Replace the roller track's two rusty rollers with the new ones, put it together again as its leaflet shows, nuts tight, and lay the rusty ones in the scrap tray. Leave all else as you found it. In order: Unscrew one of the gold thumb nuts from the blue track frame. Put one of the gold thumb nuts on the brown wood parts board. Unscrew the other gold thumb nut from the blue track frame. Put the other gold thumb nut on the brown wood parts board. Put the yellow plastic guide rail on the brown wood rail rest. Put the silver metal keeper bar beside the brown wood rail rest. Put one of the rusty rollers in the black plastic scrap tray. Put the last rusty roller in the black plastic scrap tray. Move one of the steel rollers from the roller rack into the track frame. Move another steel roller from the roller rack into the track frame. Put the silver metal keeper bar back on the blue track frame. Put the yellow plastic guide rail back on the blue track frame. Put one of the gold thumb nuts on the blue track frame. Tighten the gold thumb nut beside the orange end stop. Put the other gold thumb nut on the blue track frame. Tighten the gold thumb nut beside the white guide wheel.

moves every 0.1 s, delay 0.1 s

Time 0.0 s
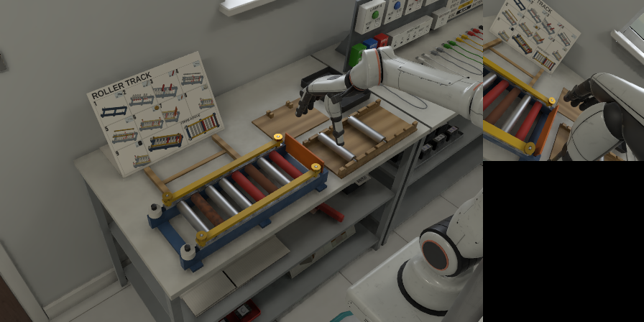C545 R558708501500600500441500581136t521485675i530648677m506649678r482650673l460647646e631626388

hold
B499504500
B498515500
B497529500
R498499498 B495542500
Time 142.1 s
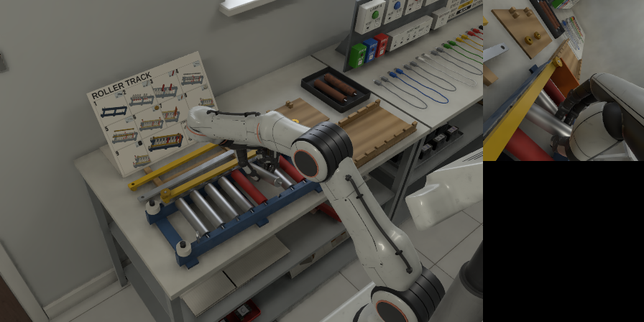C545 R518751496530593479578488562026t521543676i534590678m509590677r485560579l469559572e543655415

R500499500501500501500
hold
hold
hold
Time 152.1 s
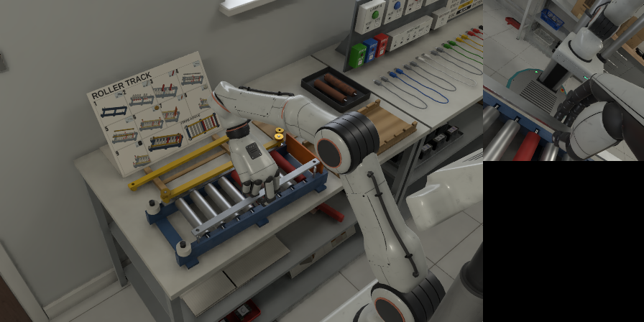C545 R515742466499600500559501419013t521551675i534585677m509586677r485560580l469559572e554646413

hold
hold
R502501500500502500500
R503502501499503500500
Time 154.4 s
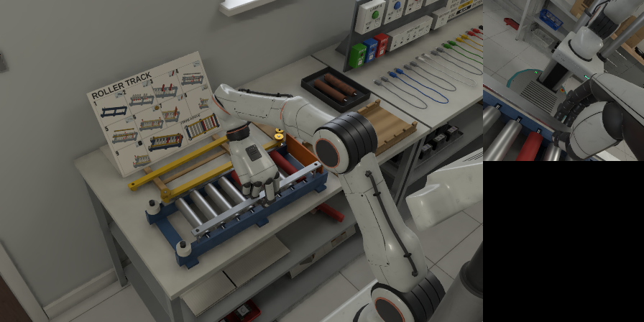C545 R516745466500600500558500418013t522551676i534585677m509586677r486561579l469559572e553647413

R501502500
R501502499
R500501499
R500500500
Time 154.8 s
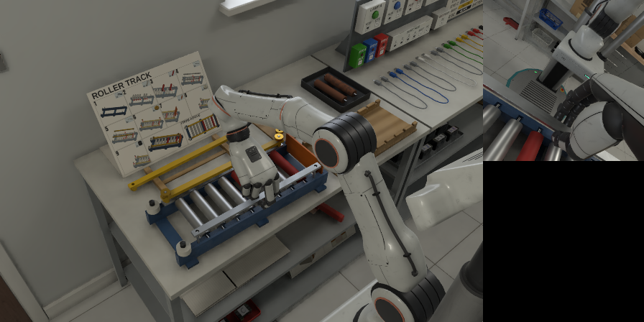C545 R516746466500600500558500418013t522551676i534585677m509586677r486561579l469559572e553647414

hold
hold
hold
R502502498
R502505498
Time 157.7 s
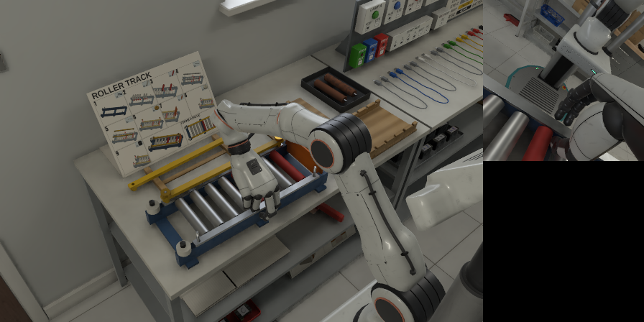C545 R516757465499600500558500418032t521539676i534592677m509592678r486558585l469557577e551650416

R493474508500489500500t501496500i500503500m500503500r500500503l501499506
R484473518500474500500t500501500r500500503
R474478528500459499500r500500503
R469484532501453499500r500500503l500500501
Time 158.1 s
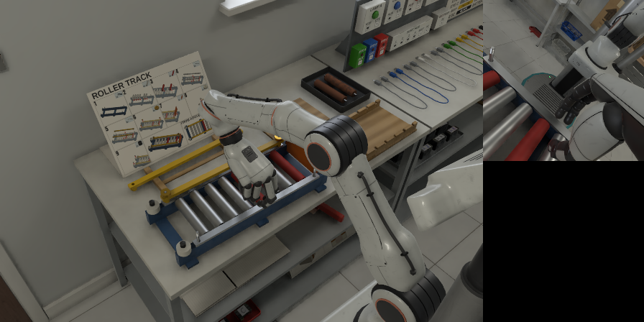C545 R511747471499600499579501438039t522535676i534595678m509596678r486558590l470555584e549650415

R470488532502452499500t500501500r500500503
R470490533502451499500t500501500
R469491534502451500500r500499502
R469494534502452501500
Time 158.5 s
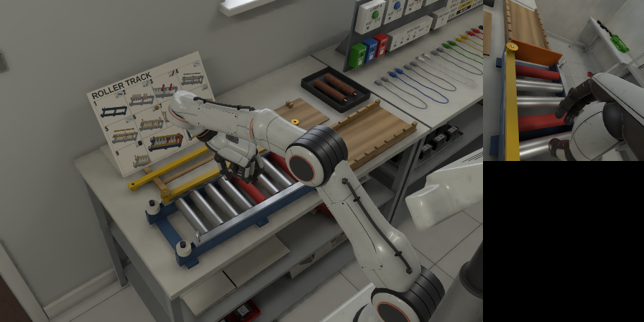C545 R498743486501600499600500505038t522537676i534595678m509596678r486558593l469555584e540655413

R468496534502451501500
R468498533502450501500
R468500533502451501500
R468502534502451502500
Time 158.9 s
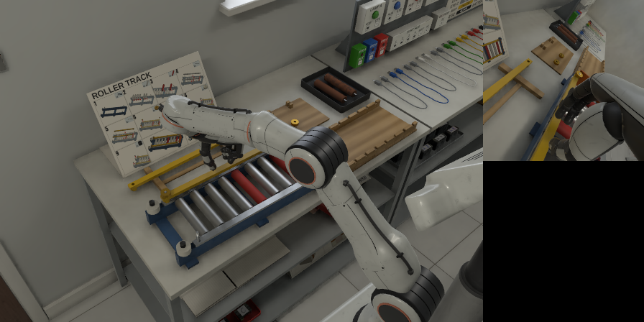C545 R484742501502600498570500571037t522537676i534595678m509596678r486557594l469555584e539653410

R470506534502452503500
R471509534502453503500
R471512531502455503500
R475513528502461504500
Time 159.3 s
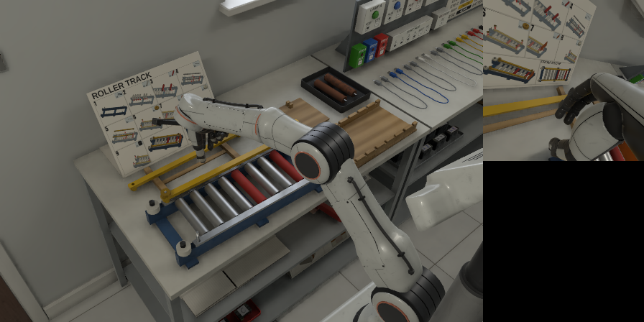C545 R470746515503600498506501600037t522537676i534595678m509596678r486557594l469555584e543652412

R481513523502470504500
R484514521501473504500
R484515519501474503500
R486514518501476503500
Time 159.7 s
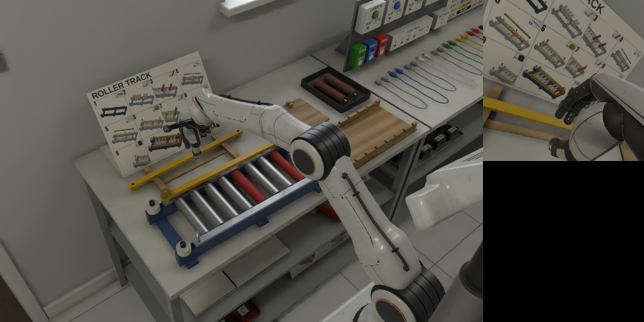C545 R461753525502600499460502591037t522537676i534595678m509596678r486557594l469555584e543659420

R488511515501480503500
R494506509501488503500
R499501503501496503500
hold
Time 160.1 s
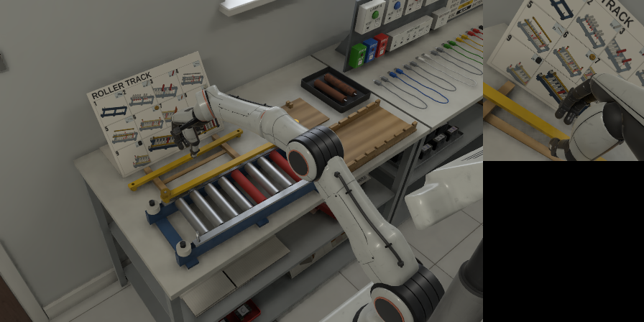C545 R457757530501600500439501579037t522537676i534595678m509596678r486557594l469555584e542667427

hold
R499513500
R498524500
R499523500
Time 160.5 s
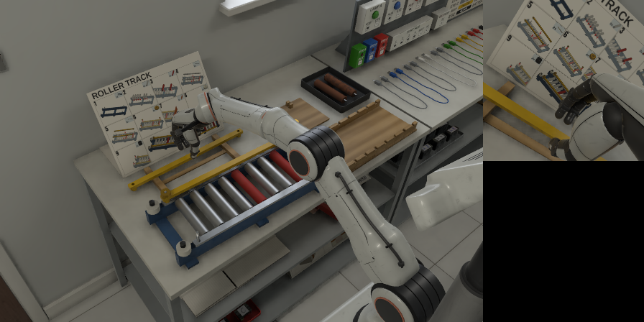C545 R456761530500600500439500579037t522537676i534595678m509596678r486557594l469555584e543667428

R500510500
R501503500
R501502499t500502500i500499500m500497500
Rt500508500i500493500m500492500
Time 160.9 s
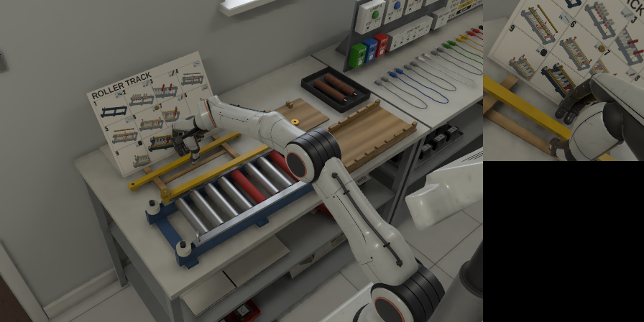C545 R456766530500600501439499579037t522537676i534595678m509596678r486557594l469555584e542670429

Rt500511500i500489500m500488500
Rt500511500i500489500m500488500
R501499500t500503499i499499500m500498499
Rt501515495i498495498m499493496r500501497l501501498
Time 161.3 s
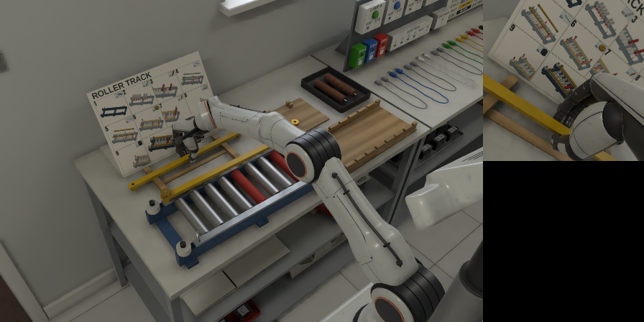C545 R456766530499600501439499579017t522546677i534585678m509585679r486557594l469555584e542670429

Rt503531488i497488495m499487493r500500496l501501496
Rt504539483i497481493m499481491r500500496
Rt504536484r500500496l501501496
Rt504536485i497480493m499480491r500500496l501501497
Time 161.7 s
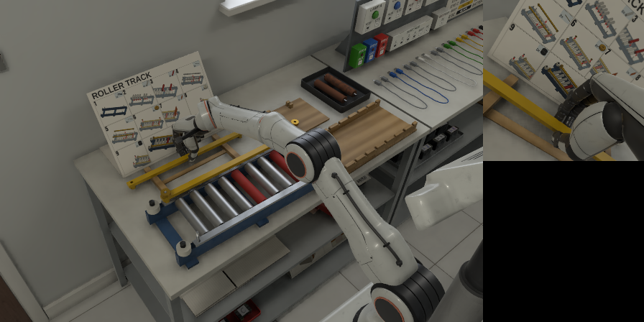C545 R456766530499600500439499579013t522550675i533585677m509585677r486557590l470556580e542670429

Rr500501496l501501497
Rr500501496l500501497
Rt503537484r500501496l500501497
hold
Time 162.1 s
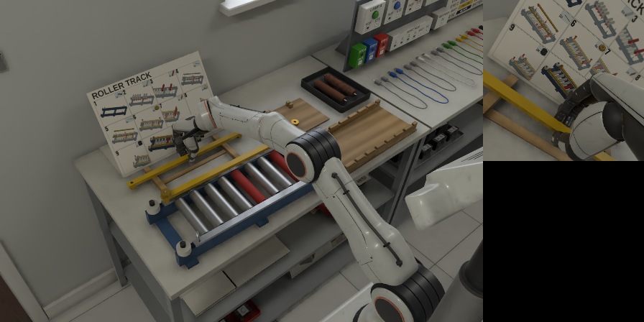C545 R456766530499600501439499579013t522550675i533585677m510584677r486558585l470558576e542670429

Rr499501496l500501497
R501498499
hold
Rr500502499
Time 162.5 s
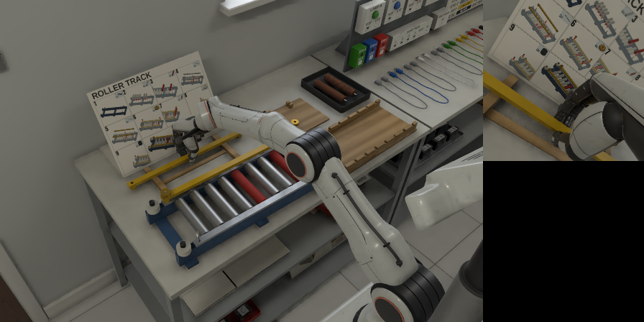C545 R456766530499600501439499579013t522550675i533585678m510584677r486558581l469559573e542670429

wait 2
R503484496r499502499
R508470492
R518462480500500500500
R529467469
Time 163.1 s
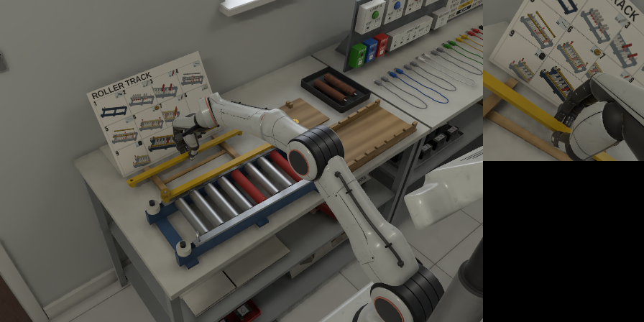C545 R457760529499600501439499579013t522550675i533585678m510584677r485561580l469559573e543665427

R535465462
R538463459499501499500
R540466458
R542471457
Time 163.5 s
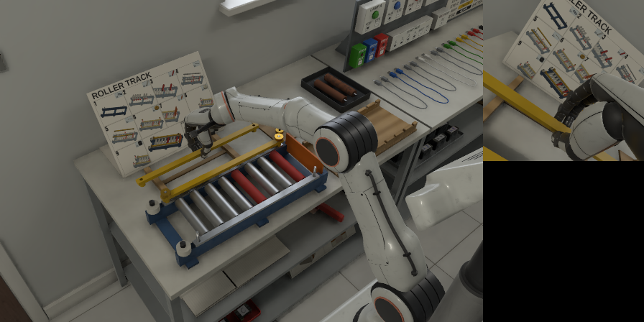C545 R471745514498600502440498580013t522550675i533585678m510584677r485561580l469559573e555645412

R544477455498501499500
R546483452
R546491452
R546498452498500498500
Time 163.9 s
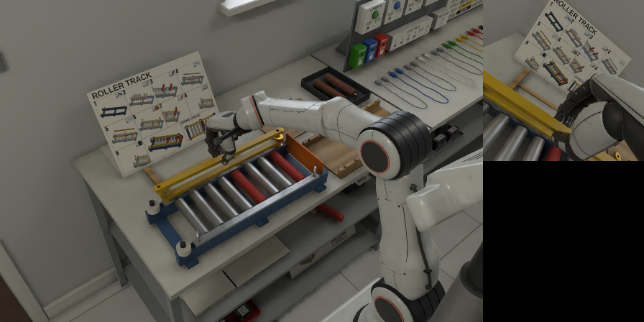C545 R489735494498600502441497581013t522550675i533585677m510584677r485561580l469559573e571630392

R546504452498501498500
R544507455
R535508464
R525506474
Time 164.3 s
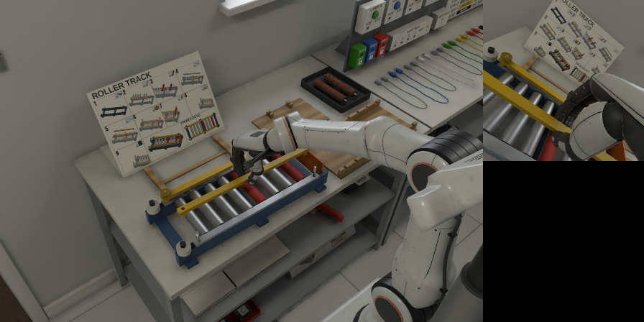C545 R508735474498600502442497581013t522550675i533585677m510584677r485561580l469559573e586625373

R514504485
R505501495
hold
R501500500
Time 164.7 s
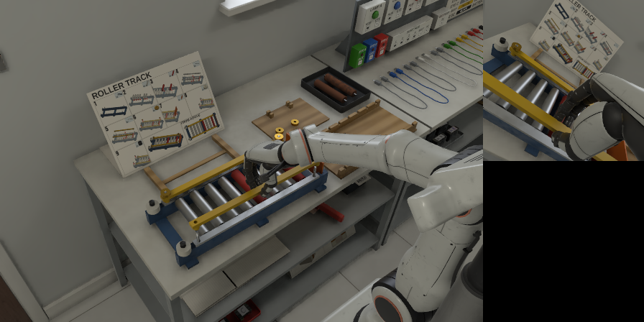C545 R515737466499600501442498581013t522550675i533585677m510584677r485561580l469559573e591625366

hold
R500500499499500500500
R500502499499499499500
R500504499
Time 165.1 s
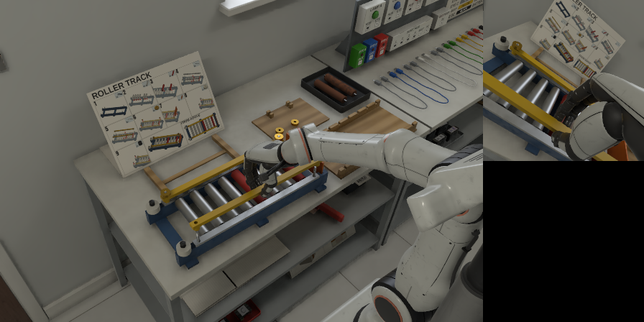C545 R515738466499600500441500581013t522550675i533585677m510584677r485561580l469559573e590625366

R500506499
R500505499
R501502500500500501500t503536485m497480490
R501499500
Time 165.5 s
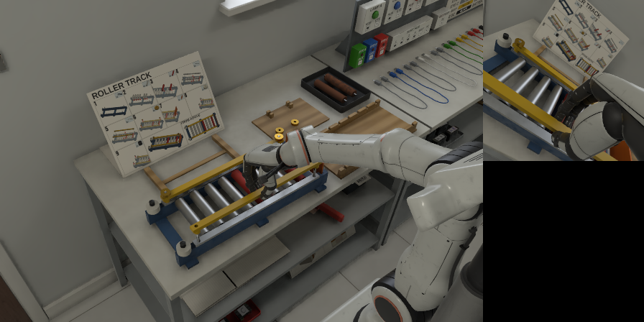C545 R515740466500600500441501581013t522550675i533585677m510584677r485561580l469559573e589625368

hold
hold
R501497499
R501495500500499500500
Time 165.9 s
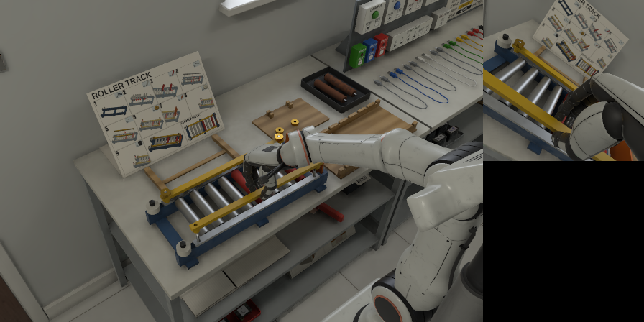C545 R515740466500600500441500581013t522550675i533585678m508584677r485561580l469559573e589625368

R500497500
R500501500
hold
hold
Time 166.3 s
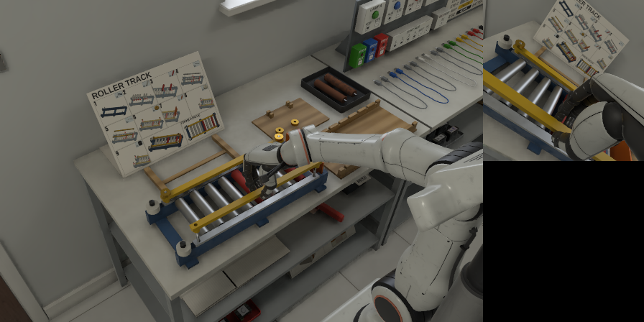C545 R515740466500600499440500580013t522550675i533585678m508584677r485561580l469559573e589625367

hold
hold
hold
R500500500
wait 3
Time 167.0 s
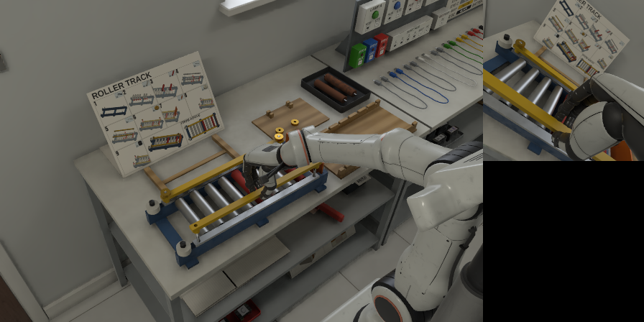C545 R515740466500600499440500580013t522550675i533585678m508584677r485561580l469559573e589625368

R501499500500499501500
R501500501500498501500
R501501500
R501502499
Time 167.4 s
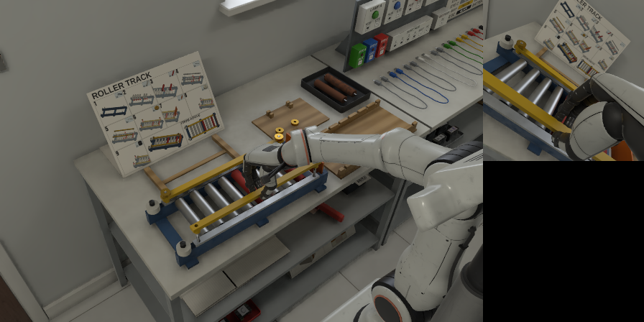C545 R515740466499600500439500579013t522550675i533585678m508584677r485561580l469559573e589625368

R501503499
R500503500
R500502500
R501502500t502536485i498481492
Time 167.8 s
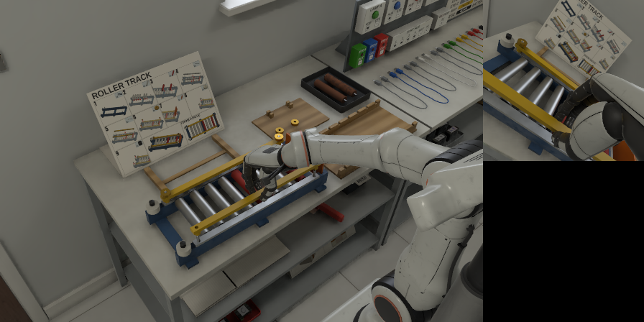C545 R515742466499600499439500579013t522550675i533585678m508584677r485561580l469559573e589625369

hold
hold
hold
R500501499
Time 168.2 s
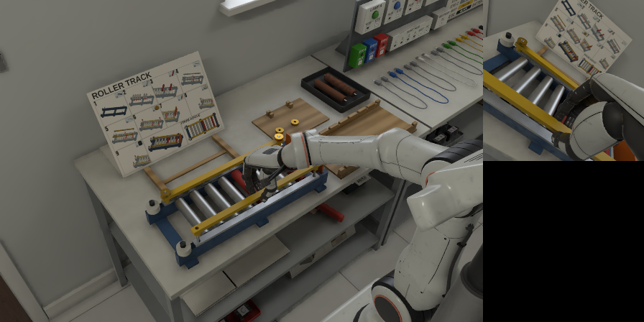C545 R515742466499600499439500579013t522550676i533584677m508584677r485561580l469559573e588625369

R499503499
R499505499
R500505500
hold
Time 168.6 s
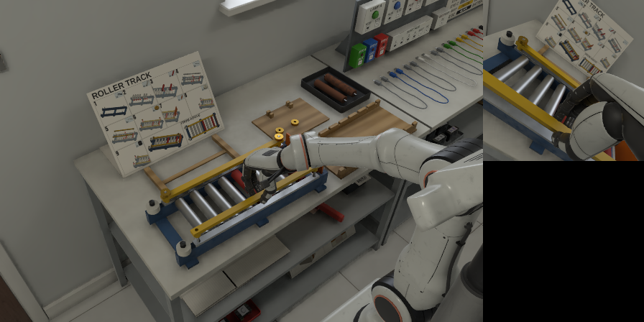C545 R515744466499600499439500579013t522549676i533584677m508584677r485561580l469559573e588625370

hold
hold
R501501500
R501502500
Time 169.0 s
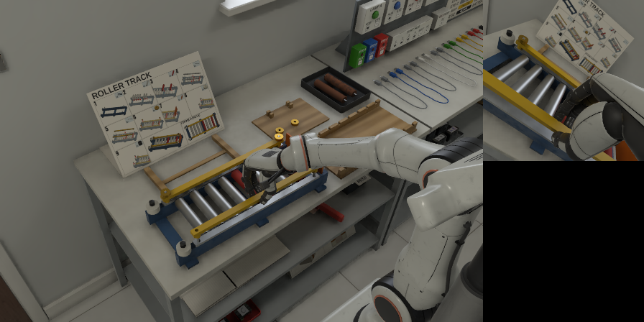C545 R515745466499600500439500579013t522549676i533584677m508584677r485561580l469559573e588625370

R500504500499500501500
R500504500
hold
hold
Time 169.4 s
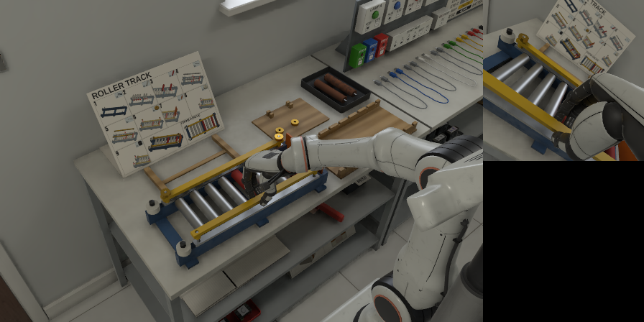C545 R515747466498600498439500579013t522549676i533584677m508584677r485561580l469559573e587625372

hold
R500499500
hold
R501502500
R501504500
R500506500
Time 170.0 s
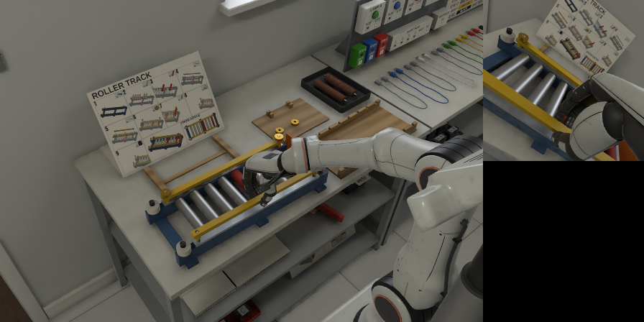C545 R515748466498600499439500579013t522549676i533584677m508584677r485561580l469559573e587625372

R500506500501500499500
R500505500
R500505500t501528490i498486495m500486494
R500504500t500510497i499495498m500495498
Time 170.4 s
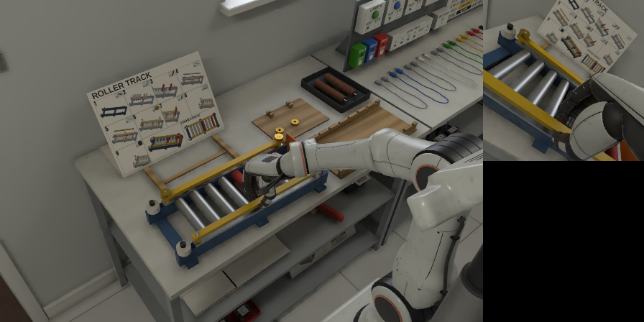C545 R515750466499600500439500579013t522549676i533584677m508583677r485561580l469559573e586625373

Rt500499500i500501500m500501500
Ri500502500m499502500
Rt500499500i500502500m500502500
Rt500499499i500503500m500502500
